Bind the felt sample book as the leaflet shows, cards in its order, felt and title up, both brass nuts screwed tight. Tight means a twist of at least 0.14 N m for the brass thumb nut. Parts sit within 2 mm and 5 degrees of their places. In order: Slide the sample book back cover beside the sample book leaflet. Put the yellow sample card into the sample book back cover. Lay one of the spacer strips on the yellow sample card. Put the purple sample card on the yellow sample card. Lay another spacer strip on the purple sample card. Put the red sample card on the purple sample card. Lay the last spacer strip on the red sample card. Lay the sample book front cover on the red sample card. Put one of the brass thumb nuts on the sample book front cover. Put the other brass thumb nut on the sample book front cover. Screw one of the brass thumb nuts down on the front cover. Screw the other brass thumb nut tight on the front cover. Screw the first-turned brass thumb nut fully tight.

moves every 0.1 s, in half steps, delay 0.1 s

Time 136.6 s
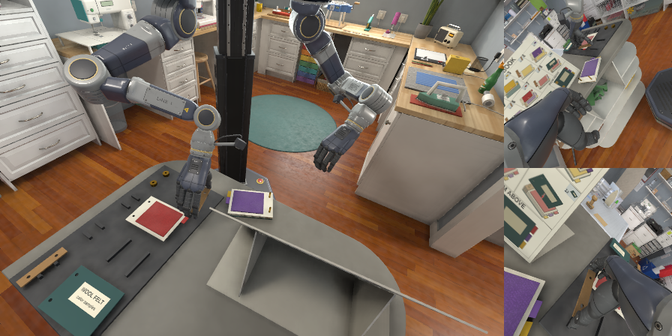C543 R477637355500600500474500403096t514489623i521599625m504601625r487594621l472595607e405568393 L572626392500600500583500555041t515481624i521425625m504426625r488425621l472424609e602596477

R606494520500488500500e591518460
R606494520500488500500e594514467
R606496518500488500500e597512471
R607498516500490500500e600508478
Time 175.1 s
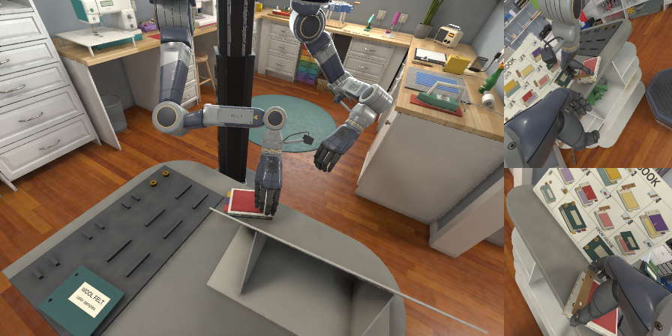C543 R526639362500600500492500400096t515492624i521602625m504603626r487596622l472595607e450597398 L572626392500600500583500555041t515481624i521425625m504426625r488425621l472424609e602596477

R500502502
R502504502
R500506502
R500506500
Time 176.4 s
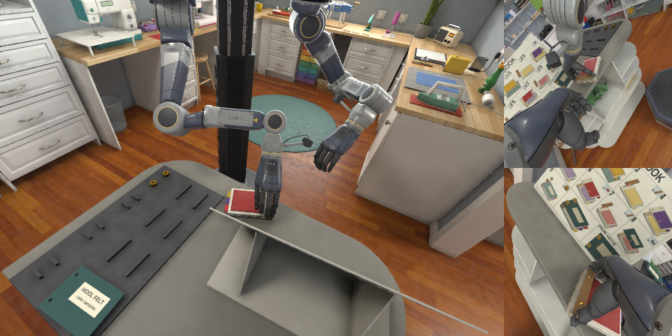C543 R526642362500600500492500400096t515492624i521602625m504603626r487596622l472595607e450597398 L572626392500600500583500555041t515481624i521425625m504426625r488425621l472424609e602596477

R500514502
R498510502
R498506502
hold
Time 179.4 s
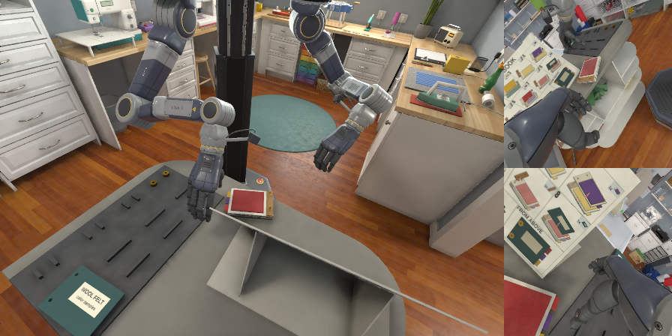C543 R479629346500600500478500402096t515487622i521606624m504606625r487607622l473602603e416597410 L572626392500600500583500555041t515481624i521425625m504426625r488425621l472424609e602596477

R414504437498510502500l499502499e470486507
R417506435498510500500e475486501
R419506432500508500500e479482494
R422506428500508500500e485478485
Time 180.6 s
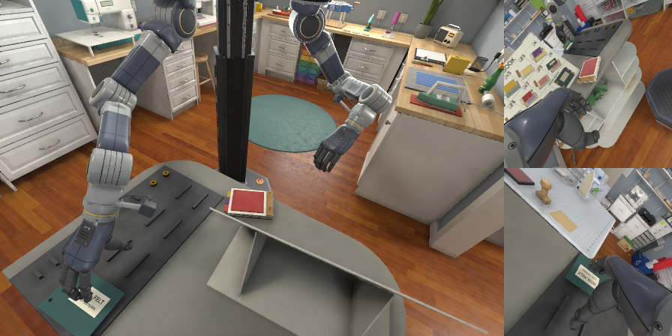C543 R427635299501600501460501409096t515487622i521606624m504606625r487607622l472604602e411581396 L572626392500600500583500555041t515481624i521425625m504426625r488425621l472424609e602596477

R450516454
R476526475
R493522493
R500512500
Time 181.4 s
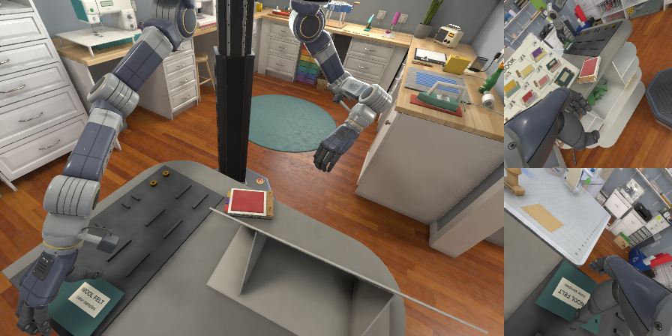C543 R417640289500600500456500410096t515487622i521606624m504606625r487607622l472604602e417578391 L572626392500600500583500555041t515481624i521425625m504426625r488425621l472424609e602596477

hold
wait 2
R501498504
R503498505
hold
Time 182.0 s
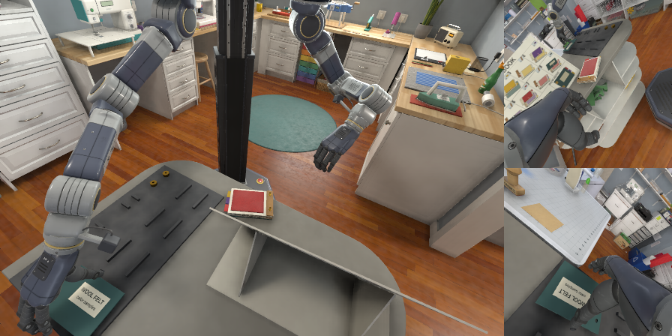C543 R418640290500600500456500410096t515487622i521606624m504606625r487607622l472604602e417578391 L572626392500600500583500555041t515481624i521425625m504426625r488425621l472424609e602596477

hold
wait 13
R503504507
R506512509
R506520509
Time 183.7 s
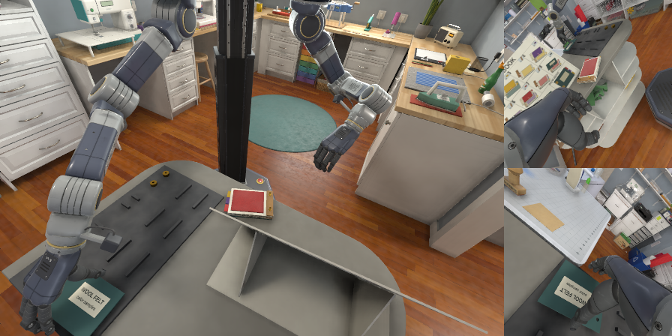C543 R418641290500600500456500410096t515487622i521606624m504606625r487607622l472604602e416578391 L572626392500600500583500555041t515481624i521425625m504426625r488425621l472424609e602596477

R503522505
R502520502
R502512502
hold
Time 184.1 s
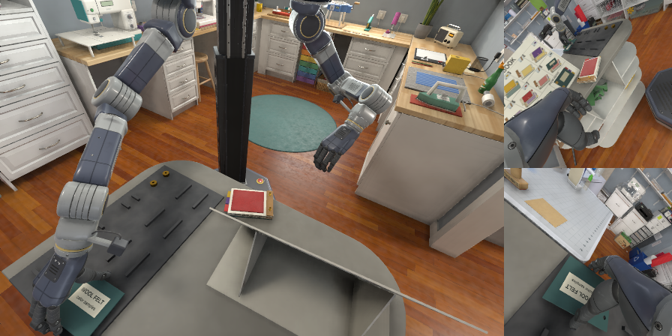C543 R419646291500600500456500410096t515487622i521606624m504606625r487607622l472604602e418580392 L572626392500600500583500555041t515481624i521425625m504426625r488425621l472424609e602596477

R500500502
hold
hold
Rt500505502i500498501m500498500r500499500l500499500
Rt500509502i500490502m500494500r500495500l500497502
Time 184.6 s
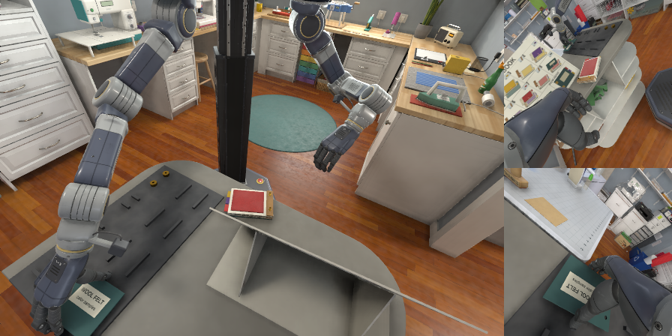C543 R419646291500600500456500410096t515488623i521606624m504606625r487607622l472604602e418580391 L572626392500600500583500555041t515481624i521425625m504426625r488425621l472424609e602596477

hold
Rt500502500i500497501m500499500r500494500l500497502
Rt501508502i500498501r500494500l500495502
Rt501511503i500497501m500500501r500499500
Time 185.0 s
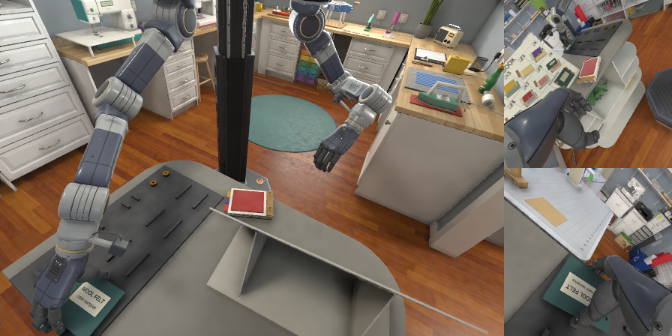C543 R419646291500600500456500410096t515489623i521603625m504603625r487601621l472599605e418580391 L572626392500600500583500555041t515481624i521425625m504426625r488425621l472424609e602596477

Rt500511503i500496501m500498500
Rt499510503r501498500
Rt499509502i500495502m500498500r501498501
hold
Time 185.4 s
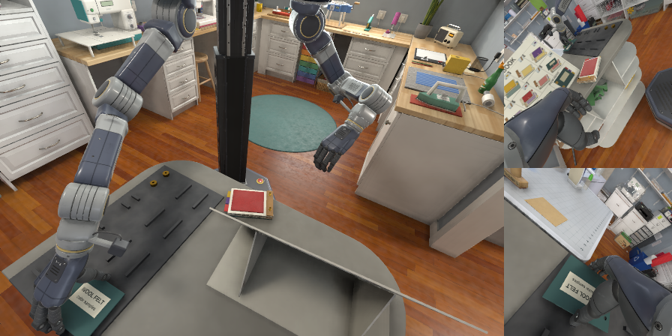C543 R419646291500600500456500410096t515491624i521604625m504603625r488603621l472597606e418580391 L572626392500600500583500555041t515481624i521425625m504426625r488425621l472424609e602596477

Rt499509502
hold
Rr500499500
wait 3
R500496502
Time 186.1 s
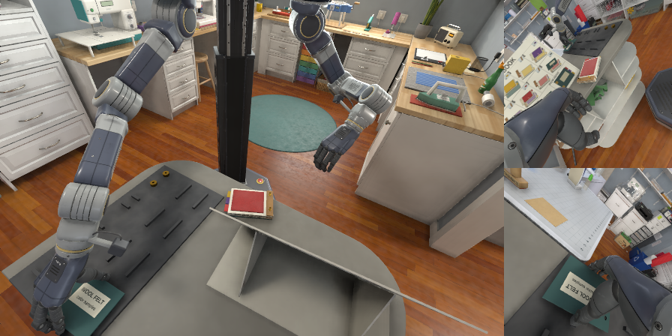C543 R419646291500600500456500410096t515491624i521604625m504603625r488603621l472597606e418580392 L572626392500600500583500555041t515481624i521425625m504426625r488425621l472424609e602596477

R500490502
R500484502
R499476504
R499474504
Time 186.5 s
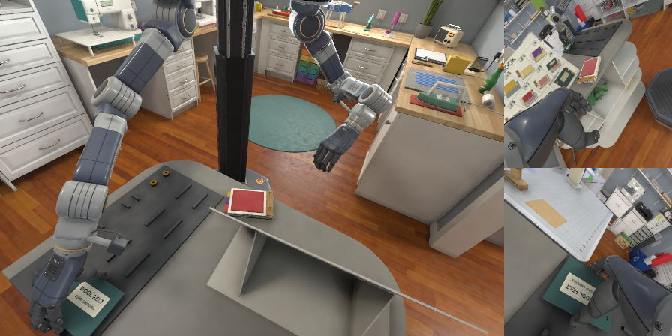C543 R419643291500600500456500410096t515491624i521603625m504603625r488603621l472597606e417580392 L572626392500600500583500555041t515481624i521425625m504426625r488425621l472424609e602596477

R500474502
R500482500
hold
hold
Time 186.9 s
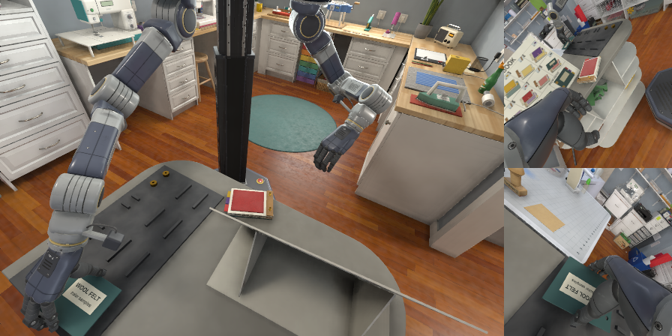C543 R419640291500600500456500410096t515491624i521603625m504603625r488603621l472597606e416579392 L572626392500600500583500555041t515481624i521425625m504426625r488425621l472424609e602596477

hold
R501498504500498500500
R504496509500494500500
R510496514500488500500
R516496523500478500500e476510522
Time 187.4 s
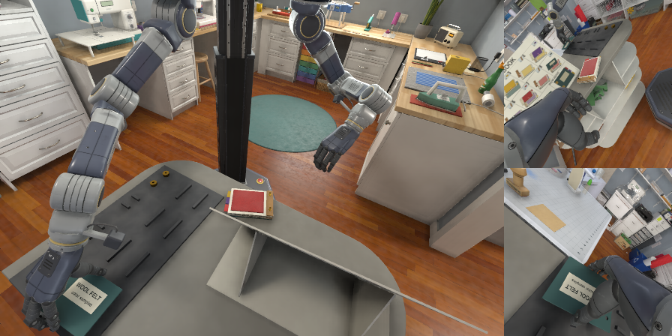C543 R419639292500600500459500409096t515491624i521603625m504603625r488603621l472597606e415580393 L572626392500600500583500555041t515481624i521425625m504426625r488425621l472424609e602596477

R521496530498468500500
R524496535498464498500
R526496537500462498500
R528496536500462500500
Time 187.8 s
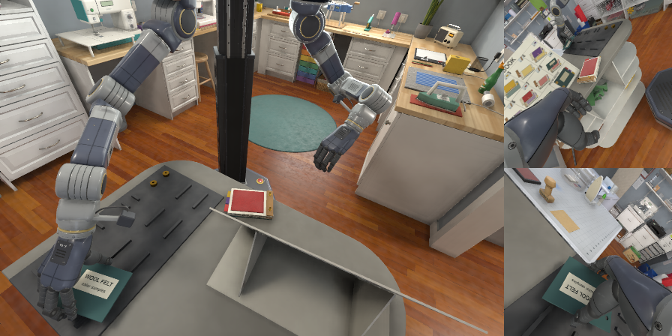C543 R423639297500600500478500403096t515491624i521603625m504603625r488603621l472597606e409583399 L572626392500600500583500555041t515481624i521425625m504426625r488425621l472424609e602596477

R528496536500462500500
R530494536500464498500
R530494536500464498500i499496501m501498501r500498501e484504521
R527494538500462498500e484502519
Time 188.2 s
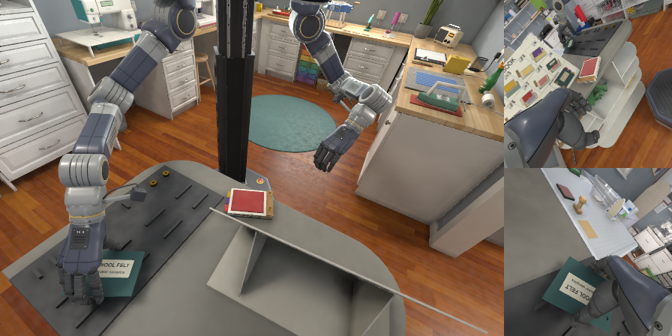C543 R430638305501600500509500400096t515491624i521603625m504603625r488603621l472597606e404587407 L572626392500600500583500555041t515481624i521425625m504426625r488425621l472424609e602596477

R527494540500462498500e486504520
R527494542500462498500t500509502r500499500
R527494542502462500500
R527494542502462500500
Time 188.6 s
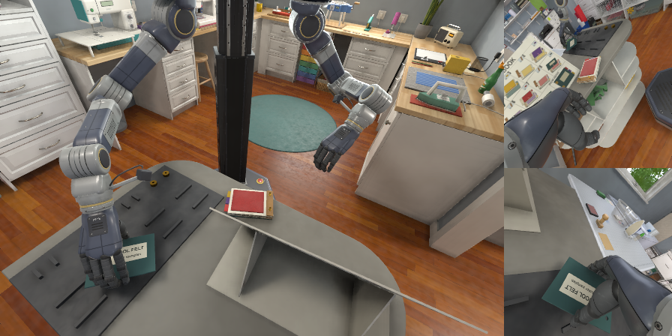C543 R436637312502600500534499406096t515490624i521602625m505603626r487603622l472597606e402588411 L572626392500600500583500555041t515481624i521425625m504426625r488425621l472424609e602596477

R527494542500464498500
R527494542500464498500
R527494542500462498500
R527494542500462498500
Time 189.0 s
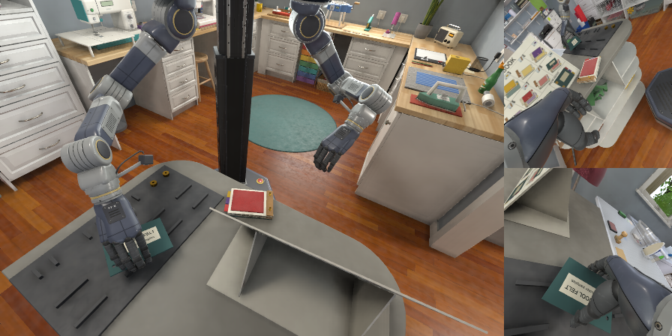C543 R442636322502600501562499421096t515490624i521602625m505603626r487603622l472597606e401589415 L572626392500600500583500555041t515481624i521425625m504426625r488425621l472424609e602596477

R529496542502462500500e494496501
R529494540502462500500e494492497
R529492540500464500500t501510503i500498501m499499500e498496498
R529494540500464498500e500498498
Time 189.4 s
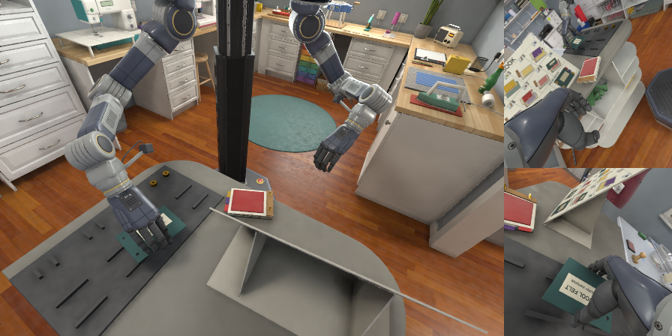C543 R448635331501600501582500442096t515490624i521602625m505603626r487603622l472597606e400589416 L572626392500600500583500555041t515481624i521425625m504426625r488425621l472424609e602596477

R529498542502462498500
R529496540502462500500
R531496538502462500500t499508502i500495501
R532496537502462498500
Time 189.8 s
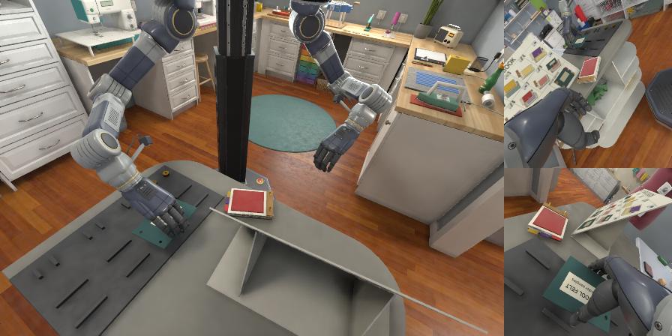C543 R455635339501600502594500467096t516492624i521604625m504604626r487603622l472597606e400588414 L572626392500600500583500555041t515481624i521425625m504426625r488425621l472424609e602596477

R533496539500464498500
R532496537500464500500
R532496537502462500500
R533496533502462500500e509488475
